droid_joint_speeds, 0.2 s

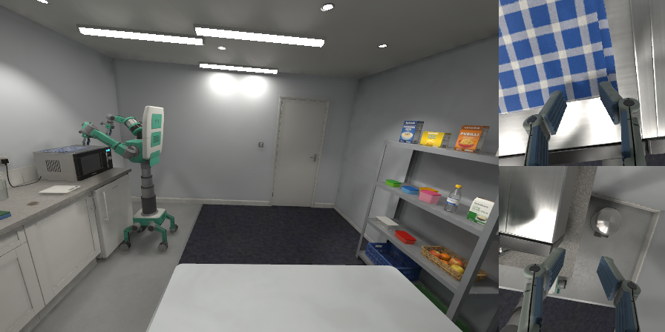R joints 135 32 77 89 -64 -95 55, 510 -196 580, 24 0 -97, 1 -100 0, 40. L joints 125 8 71 68 -65 -84 56, 595 51 493, 24 1 -97, 2 -100 -1, 40. Torso joints 374. Base. Camera -1048 2168 880, -8 -97 -25, -100 6 6

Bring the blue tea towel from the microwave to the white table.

[0.00, 0.00, 0.00, 0.00, 0.00, 0.00, 0.00, 0.65, -0.07, 0.03, -0.08, 0.11, -0.03, 0.16, 0.05, 0.65, 0.000, 0.000, 0.000, 0.00]
